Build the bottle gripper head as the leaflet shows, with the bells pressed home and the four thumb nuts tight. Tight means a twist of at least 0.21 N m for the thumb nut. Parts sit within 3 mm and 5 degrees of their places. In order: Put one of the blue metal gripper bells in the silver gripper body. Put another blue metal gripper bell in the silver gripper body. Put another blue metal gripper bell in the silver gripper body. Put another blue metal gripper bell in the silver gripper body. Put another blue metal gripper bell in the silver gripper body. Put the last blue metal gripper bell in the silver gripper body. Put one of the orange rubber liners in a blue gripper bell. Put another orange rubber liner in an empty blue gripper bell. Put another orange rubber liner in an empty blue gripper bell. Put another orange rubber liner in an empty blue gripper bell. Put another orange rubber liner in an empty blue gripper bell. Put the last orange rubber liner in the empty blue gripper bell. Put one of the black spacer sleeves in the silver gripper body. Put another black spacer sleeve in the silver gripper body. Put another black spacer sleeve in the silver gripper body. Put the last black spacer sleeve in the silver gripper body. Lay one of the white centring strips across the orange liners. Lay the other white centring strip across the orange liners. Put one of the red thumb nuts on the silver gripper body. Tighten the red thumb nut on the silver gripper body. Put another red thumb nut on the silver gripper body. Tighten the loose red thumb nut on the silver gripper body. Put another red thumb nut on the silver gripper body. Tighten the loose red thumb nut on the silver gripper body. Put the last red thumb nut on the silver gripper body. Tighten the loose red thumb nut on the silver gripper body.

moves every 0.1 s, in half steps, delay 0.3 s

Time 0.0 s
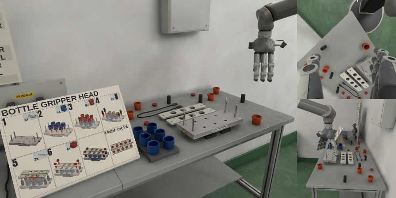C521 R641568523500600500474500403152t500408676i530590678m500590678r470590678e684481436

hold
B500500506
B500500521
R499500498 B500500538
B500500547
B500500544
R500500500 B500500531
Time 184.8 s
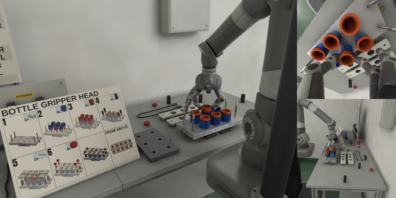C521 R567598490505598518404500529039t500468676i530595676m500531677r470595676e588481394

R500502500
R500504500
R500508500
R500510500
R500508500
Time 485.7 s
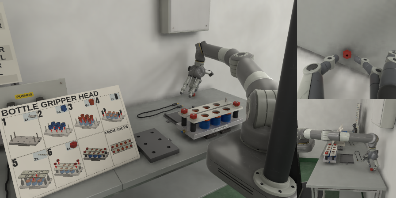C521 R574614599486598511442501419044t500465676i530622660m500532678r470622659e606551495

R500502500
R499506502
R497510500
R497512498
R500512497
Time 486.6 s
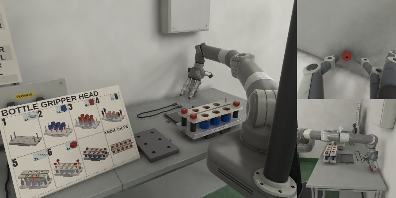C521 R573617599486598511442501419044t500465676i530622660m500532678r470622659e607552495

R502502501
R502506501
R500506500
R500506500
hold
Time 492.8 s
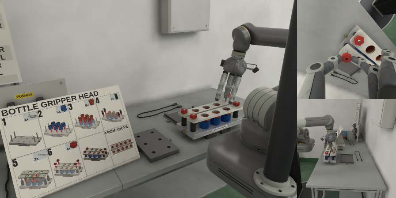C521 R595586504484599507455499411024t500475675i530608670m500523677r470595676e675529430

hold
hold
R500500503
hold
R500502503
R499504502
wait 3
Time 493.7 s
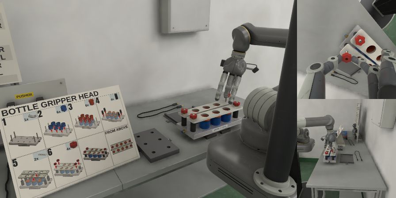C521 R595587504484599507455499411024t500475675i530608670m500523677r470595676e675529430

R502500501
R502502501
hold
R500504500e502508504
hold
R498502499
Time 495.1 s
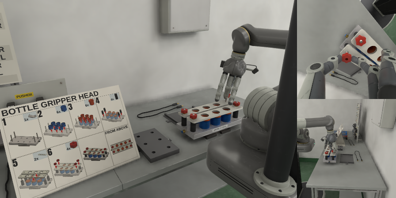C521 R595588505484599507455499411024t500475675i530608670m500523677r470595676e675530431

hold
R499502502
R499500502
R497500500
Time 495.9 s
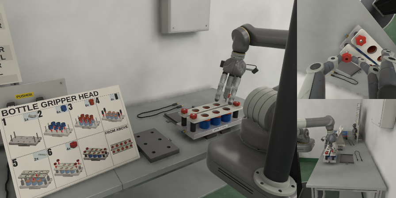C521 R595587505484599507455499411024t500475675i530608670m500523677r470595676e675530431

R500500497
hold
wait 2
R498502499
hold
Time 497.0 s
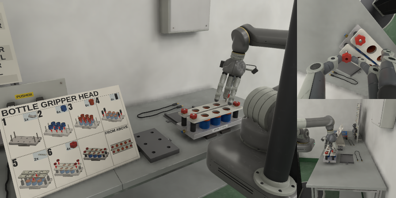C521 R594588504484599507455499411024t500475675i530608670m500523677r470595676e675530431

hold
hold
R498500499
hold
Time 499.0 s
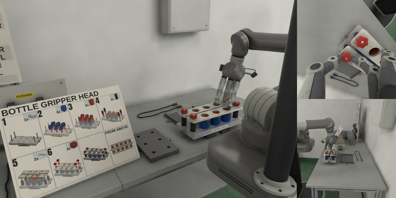C521 R594592504486599507455499411024t500475675i530608670m500523677r470595676e675531432

R496500502492500484500
R497500500494500488500
R497500500498500493500
hold
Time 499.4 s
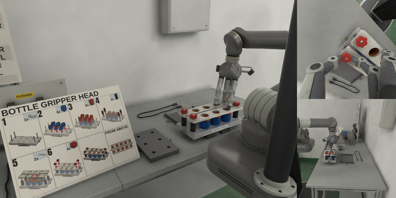C521 R594592505497600501455500411024t500475675i530608670m500523677r470595676e669524438

hold
R500500500500522500500
R502500501500548500500e505514506
R502500501500572500500e509526512
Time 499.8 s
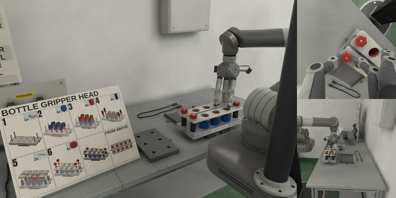C521 R594592505500600500455500411024t500475675i530608670m500523677r470595676e668522439

R502500501500588500500e507524508
R503500500500594500500
R504500498500596500500e505514504
R501500498500598500500
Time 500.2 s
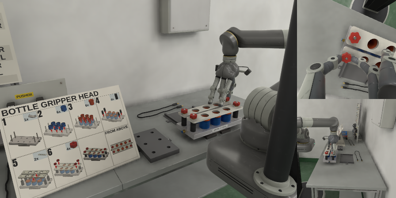C521 R594592505500600500417500444024t500475675i530608670m500523677r470595676e669526440

R501500498500598500500e504516505
R500500497500596500500
R500500497499596502500e505518506
R501500496499596502500
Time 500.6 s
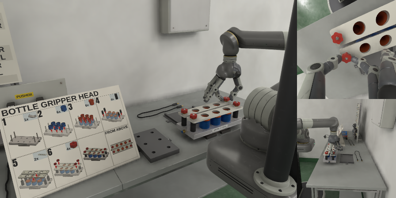C521 R595592505500600500401500516024t500475675i530608670m500523677r470595676e670529441

R501500496500596500500e505520506
R498500496498596499500
R498500496500596500500e504524508
R498500496500596500500
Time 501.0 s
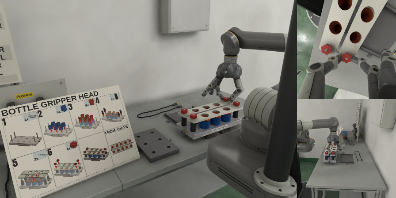C521 R595592505500600500438500578024t500475675i530608670m500523677r470595676e671532442

R495500496500596500500e503526510
R495502496499596502500
R495500496499598502500e503526512
R494500498500600500500
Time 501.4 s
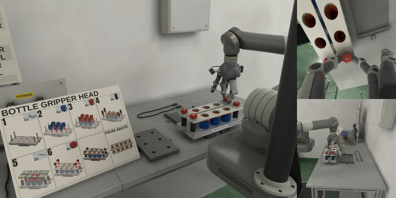C521 R595592504500600500507500600024t500475675i530608670m500523677r470595676e672537444

R496502499500600500500e499530514
R496502499500600500500
R494502501500602500500e497534518
R494500501500602500500
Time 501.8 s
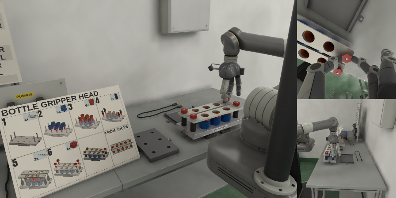C521 R595592503500600500574500567024t500476675i530608670m500523677r470595676e673543446

R494500501500602500500e495534519
R496502502500602500500
R496502502500604500500e494538518
R496500502500606500500
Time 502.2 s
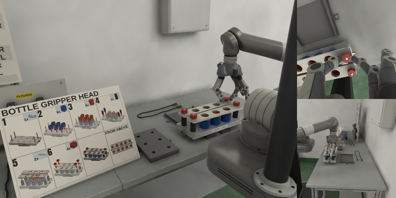C521 R594592503500600500600500495024t500476675i530608670m500523677r470595676e672550449

R498502503500598500500
R499502502500578500500e495528514
R500502500500550500500
R500502500500524500500
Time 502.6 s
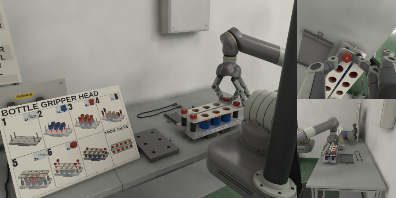C521 R594592504500600500567500426024t500476675i530608670m500523677r470595676e671558453

hold
hold
Rt500509497m500486496
Rt500504499m500494499
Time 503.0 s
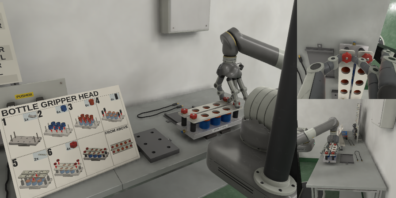C521 R594592504500600500547500412024t500476675i530608670m500523677r470595676e670560454

Rt500499500m500501500
Rt500498500m500502500
Rt500497500m500503500
Rt500496500m500504500
Rt500494500i500507495m500504500r500512494
Rt500496500i500508494r500520489
Ri500508494r500520488
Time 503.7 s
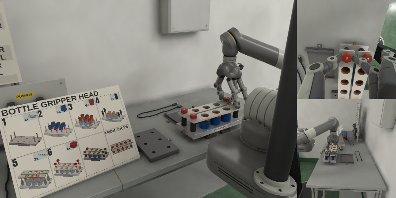C521 R594593504500600500547500412031t500472676i530608670m500527678r470595676e670560454

Rt500499500i500505496r500516489
R500500500500498500500i500505496r500511491
R500500500500482500500i500505496r500507494
R503498500500460500500i500505496r500504496
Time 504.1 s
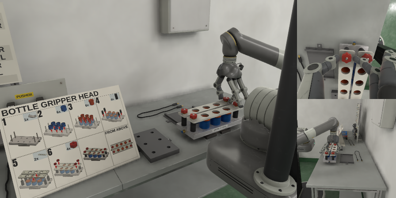C521 R594593504500600500547500412038t500468676i530615665m500529678r470617664e671560454

R504498501500432500500i500505496e505476491
R503498502500408500500i500505495
R502498501500396500500i500504496e504464485
R500498500500394500500i500505496
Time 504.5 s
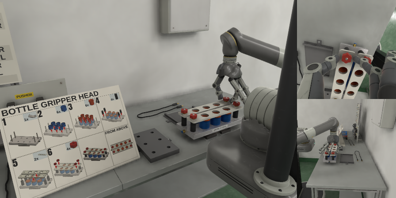C521 R594592504500600500572500430038t500468676i530620661m500530678r470624657e671557452

R500496500500396500500e502466484
R501496498500396500500i500504496
R501500498500398500500i500501499e504472485
R500500500500400500500
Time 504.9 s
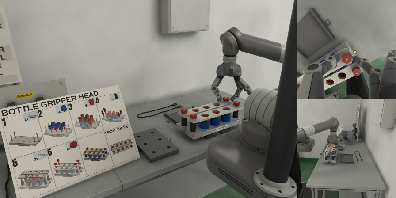C521 R594592504500600500600500503038t500468676i530624658m500530678r470624657e672549449

R500502500499400502500e501474488
R500500500499400502500
R502498501500402500500e500478487
R502498501500402500500
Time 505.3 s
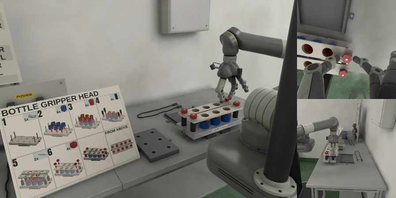C521 R595592504500600500568500573038t500468676i530625657m500530678r470624657e672542446

R500500500499402502500e499478489
R500500500500402500500
R500500500502402501500
R500498500500402500500
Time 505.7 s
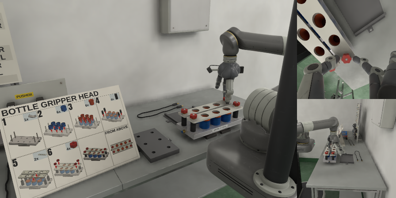C521 R595592504500600499499501600038t500468676i530625657m500530678r470624657e671536444

R501500498500404500500e497478490
R500500500500406500500
R500500500500406500500e496486495
R500498500500406500500
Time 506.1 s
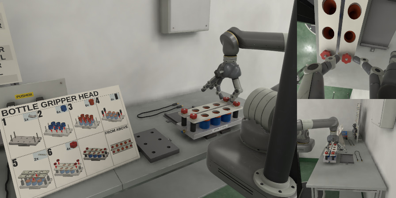C521 R595592504500600500430500572038t500468676i530625657m500530678r470624657e670530441

R500498500500406500500e496488495
R500500500500406500500
R498504499500404500500e498492496
R498504499500404500500
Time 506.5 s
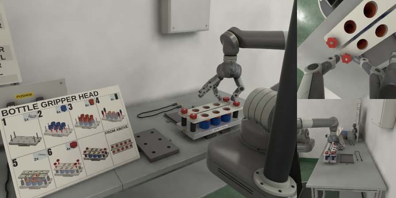C521 R595592504500600500400500507038t500468676i530625657m500530678r470624657e670526440

R500502500500406500500e497492498
R500502500500414500500
R500502500500430500500
R500500500500454500500e500498500
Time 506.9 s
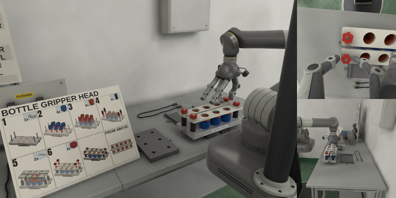C521 R595592504500600500421500438038t500468676i530625657m500530678r470624657e669524439

R500500500500480500500
hold
hold
Rt500505500m500496500
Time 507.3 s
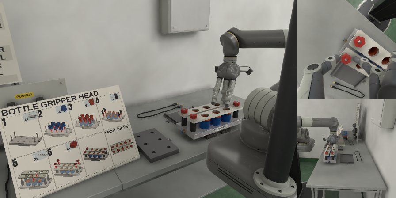C521 R594593504500600500449500414038t500468676i530625657m500530678r470624657e669523439

hold
Rt500505500m500496500
Rt500505500m500496500
Rt500499500m500496500
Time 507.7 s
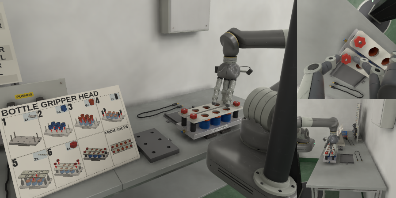C521 R594593504500600500449500414031t500472676i530625657m500526678r470624657e669523439

R500500500t500499500m500496501
Rt500504499i500499501m500496499r500499501
Rt500510497i500494505m500490496r500496504
Rt500514496i500493506m500484494r500493506
Ri500493506m500484494r500492506
Ri500492506m500483494r500492506
R500500500500510500500i500492506r500492506
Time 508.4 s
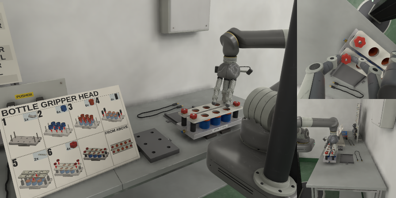C521 R595593504500600500449500414026t500474676i530622660m500523678r470622659e669523439

R501500498500532500500i500492506r500492505
R501500498500556500500i500492505r500492505e508518503
R502500497500578500500i500493504r500492505e509528507
R502500497500592500500r500492505e508522506
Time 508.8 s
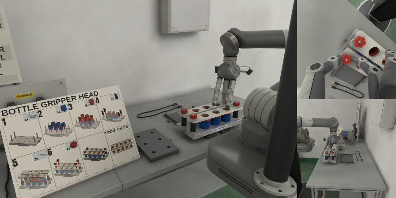C521 R595593504500600500444500417025t500474676i530612667m500523678r470612667e669523439

R501500498500596500500i500494503r500492505
R501500498500596500500i500494503r500493504e504516505
R501500498500596500500
R501498498498596499500i500495502e504518505
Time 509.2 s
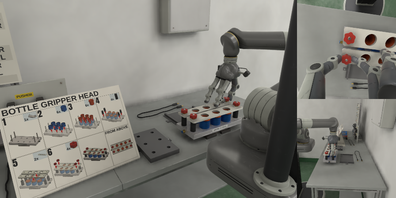C521 R595593504500600500406500465025t500475676i530604672m500523678r470602673e670528440

R502498497498596499500
R500500497500596500500i500496502r500499500e505520506
R501500496500596500500
R501500496500596500500e505522506
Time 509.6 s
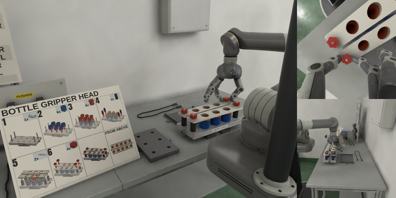C521 R595593504500600500411500545025t500475676i530597675m500524678r470597676e671532441

R501500496500598500500r500498500
R501500498500600500500e504524508
R501498498500600500500
R501498498500600500500e501526511
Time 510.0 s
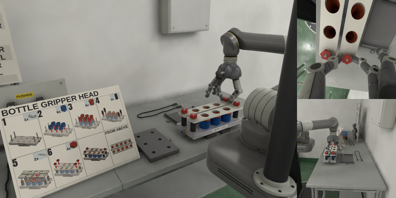C521 R595593504500600500456500590025t500476675i530595676m500525678r470596676e672536443

R501498498500600500500
R501498498500602500500t500509497m500480493e500528513
R501500498500602500500
R500500500500600500500e499532514
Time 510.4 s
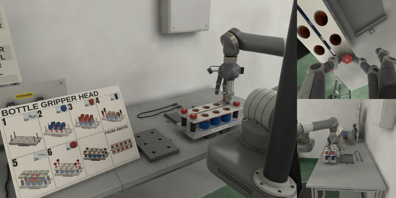C521 R595593504500600500531500595025t500476675i530595677m500525678r470594676e672542445

R498500499500600500500
R498500499500604500500e498534516
R498500499500606500500
R500500497500606500500e495534516
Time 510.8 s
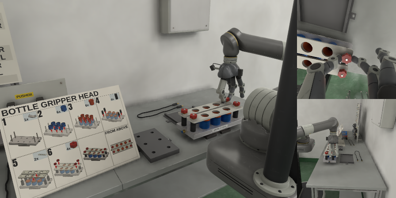C521 R595593504500600500589500546025t500475676i530595677m500524678r470594676e672549448

R500498497498604499500
R500498497498604499500e492534517
R500498497500602500500t500511496m500483493
R498498499500584500500
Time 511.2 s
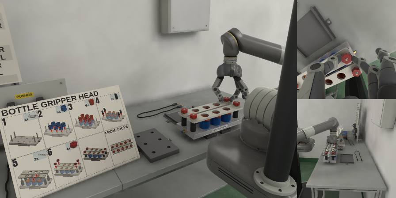C521 R595593504499600500594501467025t500474676i530595677m500523678r470594676e672556451

R500498500498558499500
R500498500500530497500
R500498500501510498500
hold
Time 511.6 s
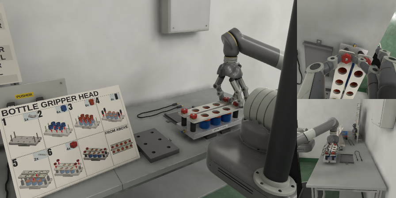C521 R594593504499600500552501414025t500474676i530595677m500522678r470594676e670563454

hold
hold
hold
R498496499
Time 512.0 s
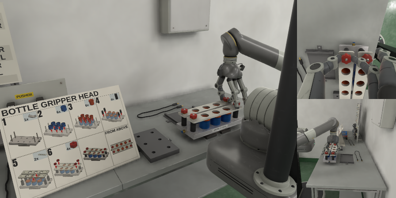C521 R594593504500600500544500410025t500474676i530595677m500523678r470594676e670563454

hold
R501496498
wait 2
Rt500509497m500488495
Rt500503499m500496499
Rt500499500m500501500
Rt500498500m500502500
Rt500497500m500503500
Rt500496500m500504500
Rt500496500i500515492m500505500r500514493
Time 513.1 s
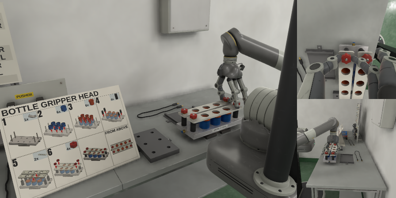C521 R595593504500600500544500410028t500472676i530595677m500524678r470594676e670562454

Rt500498500i500522487r500517491
Ri500522486r500521488
Ri500515489r500514491
R500500500500496500500i500509492r500512491
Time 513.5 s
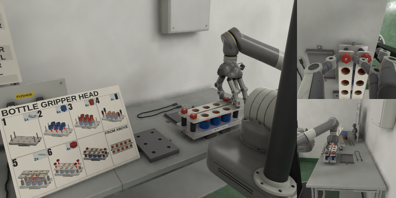C521 R595592504500600500544500410038t500468676i530607670m500529678r470605671e670562454

R500498500500478500500i500506495r500508493
R500498500500454500500r500506495e502486497
R500498500500426500500
R500500500500404500500e505468486
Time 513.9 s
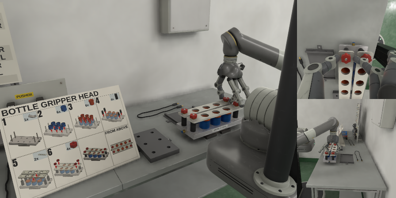C521 R595592504500600500547500412038t500468676i530621659m500529678r470620661e671561454

R500498500500394500500
R497494500500394500500e503462487
R498494499500394500500
R500500500499394502500e503470487
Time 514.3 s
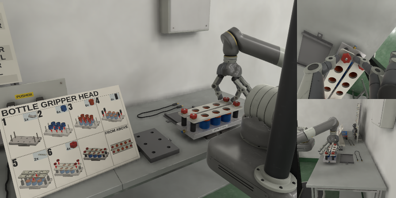C521 R595592504500600500590500455038t500468676i530624657m500530678r470624657e672555451

R500500500499398502500
R500500500500400500500e503472487
R500498500500400500500
R500500500500400500500e500474487
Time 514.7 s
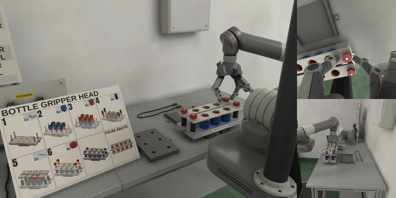C521 R594592504500600500594500535038t500468676i530624657m500530678r470624657e672546448

R500500500499400502500
R500500500499400502500
R503498500502400501500
R501500498502402501500
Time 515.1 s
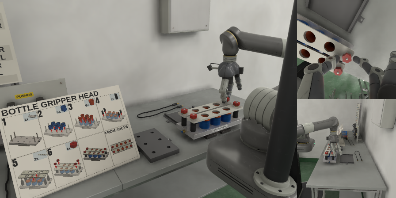C521 R594592504500600500542500591038t500468676i530624657m500530678r470624657e672540446

R501500498500404500500e497478490
R500500500500406500500
R500500500500406500500e498484493
R501500498500404500500
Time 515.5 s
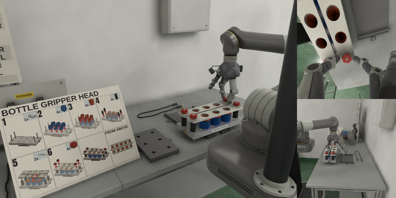C521 R595592504500600500468500595038t500468676i530624657m500530678r470624657e671533442

R500500500500404500500e498484493
R500500500500404500500
R500500500500404500500e495486496
R499500502500404500500
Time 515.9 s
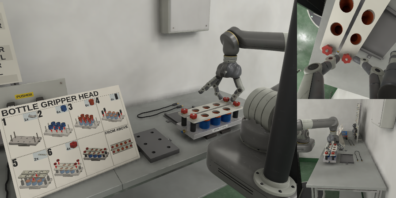C521 R595592504500600500412500548038t500468676i530624657m500530678r470624657e670529441

R499502502500404500500e496490499
R499502502500404500500
R500502500500404500500e497490498
R500500500500414500500
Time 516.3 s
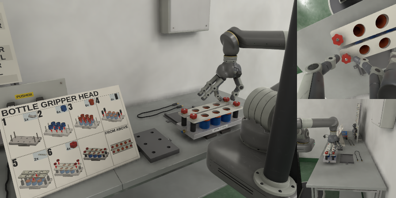C521 R595592504500600500403500476038t500468676i530624657m500530678r470624657e669526440

R500502500500432500500e500496497
R500502500500456500500
R500502500500482500500
hold
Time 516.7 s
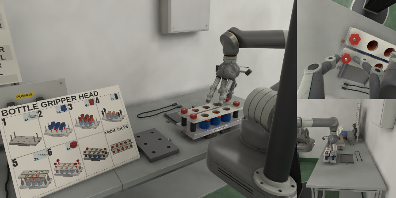C521 R594592504500600500440500420038t500468676i530624657m500530678r470624657e669524439

hold
Rt500506499m500496500
hold
Rt500506500m500496500
Rt500505500m500496500
